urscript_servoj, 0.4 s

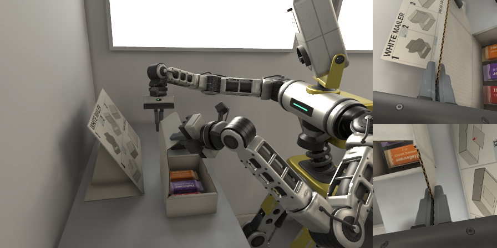R joints 88 26 -66 58 -89 98 -55, 579 -153 172, 2 31 -95, 100 -4 1, 2. L joints 53 32 -28 100 -103 65 -77, 560 86 244, 51 -77 -39, -57 3 -82, 2. Torso joints 415. Base. Camera 677 694 551, -21 -90 -39, -98 22 3
servoj([1.5323, 0.4495, -1.1569, 1.0111, -1.5584, 1.7053, -0.9592]) # right
rq_move(250) # right
servoj([0.9247, 0.5672, -0.4818, 1.7505, -1.8059, 1.1267, -1.3494]) # left
rq_move(250) # left
set_torso([0.415])
set_base([0.000, 0.000, 0.0000])

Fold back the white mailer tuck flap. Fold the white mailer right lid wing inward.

servoj([1.5341, 0.4448, -1.1570, 0.9998, -1.5547, 1.7121, -0.9626]) # right
rq_move(255) # right
servoj([0.7412, 0.5934, -0.4404, 1.8600, -1.8656, 0.8729, -1.6007]) # left
rq_move(255) # left
